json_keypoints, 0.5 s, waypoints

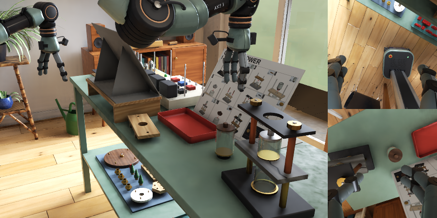R 512 -475 267, 0 0 -100, 68 73 0, 68, tips 0 -44 146, 12 42 147, -12 42 147. L 390 239 193, 0 0 -100, 0 -100 0, 126, tips 0 75 145, 12 -74 147, -12 -74 147. Base. Camera -308 -890 525, 72 59 -36, 63 -77 0
{"right": {"points": [511.3, -474.9, 387.2, 481.7, -507.2, 267.0, 542.1, -442.5, 267.3], "thumb": [0.0, -43.7, 145.7], "index": [11.5, 41.9, 146.5], "middle": [-11.5, 41.8, 146.6]}, "left": {"points": [390.0, 238.6, 313.4, 389.8, 165.7, 193.3, 389.8, 311.8, 193.5], "thumb": [0.0, 75.2, 145.4], "index": [11.5, -74.1, 146.5], "middle": [-11.5, -74.1, 146.5]}, "base": [0.0, 0.0, 0.000]}

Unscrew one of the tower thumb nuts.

{"right": {"points": [493.9, -509.3, 386.9, 458.4, -526.6, 266.8, 529.9, -491.6, 267.0], "thumb": [0.0, -36.3, 145.4], "index": [11.5, 37.2, 146.5], "middle": [-11.5, 36.9, 146.7]}, "left": {"points": [390.1, 238.1, 313.5, 389.7, 165.4, 193.3, 389.8, 311.5, 193.7]}}
